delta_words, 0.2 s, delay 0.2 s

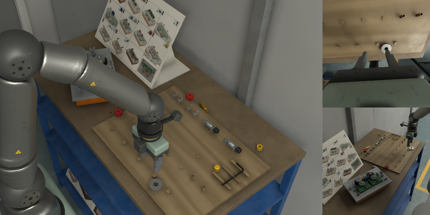R -28 951 732, 0 100 1, 61 1 -79, 54. Base. Camera 1040, 0 71 71, 100 0 0

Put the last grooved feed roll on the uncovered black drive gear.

R right 15 down 11 near 37 tipnear 1 B500500500
